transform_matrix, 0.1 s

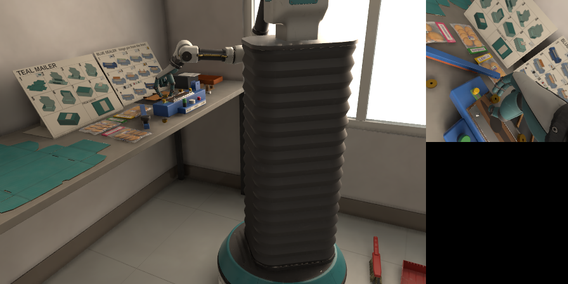R 450 -385 867, -1 1 -100, 98 -21 -1, 30, tips 15 24 124, 24 69 125, 6 69 126, -10 40 66, -22 39 59. Base. Camera 397 1229 1277, -9 -92 -38, -99 12 -5
matrix: 0.213 0.977 -0.006 0.450 0.977 -0.213 0.011 -0.385 0.009 -0.008 -1.000 0.867; gripper: 0.030; thumb: 0.015 0.024 0.124; index: 0.024 0.069 0.125; middle: 0.006 0.069 0.126; ring: -0.010 0.040 0.066; little: -0.022 0.039 0.059
base: 0.000 0.000 0.000

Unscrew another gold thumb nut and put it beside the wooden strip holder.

matrix: 0.654 0.757 -0.002 0.451 0.757 -0.654 0.005 -0.385 0.002 -0.005 -1.000 0.868; little: -0.021 0.039 0.060
